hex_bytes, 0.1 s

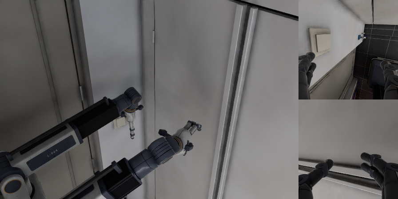R 153 699 824, 51 40 76, 29 -91 29, 54, tips 0 -39 146, 12 33 147, -12 33 147. L -137 934 1195, -21 93 31, 49 37 -79, 126, tips 0 75 145, 12 -74 147, -12 -74 147. Camera 2000, -1 54 84, 100 1 0

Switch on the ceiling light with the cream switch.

82E8A67FF6F57DE953A2B8007E080D80084480D80084480D83983386E882810816000800800800800800800800800800
